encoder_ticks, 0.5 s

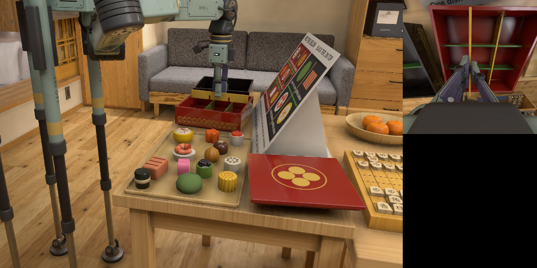R joints 64 107 -78 129 110 -88 71, 582 22 843, 0 0 -100, -9 -100 0, 3. Torso joints 557. Base. Camera 751 -1067 1133, -18 91 -37, 98 21 2
2780,3268,1157,3515,3305,1046,2858,3,557,0,0,2048

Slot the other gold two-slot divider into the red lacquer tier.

2778,3264,1132,3522,3286,1064,2860,0,556,0,0,2048
